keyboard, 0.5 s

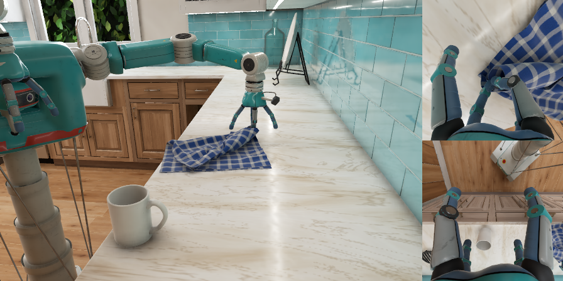R -402 168 601, 0 100 0, 81 0 58, 126, tips 0 -73 123, 72 0 123, 0 72 123, -72 0 123. L 134 343 1015, -1 100 1, -3 1 -100, 0, tips 0 5 121, 75 0 122, 0 -4 123, -75 0 122. Camera 401, -1 36 93, 100 3 0

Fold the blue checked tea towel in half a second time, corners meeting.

L> d2 f16 s21 q2
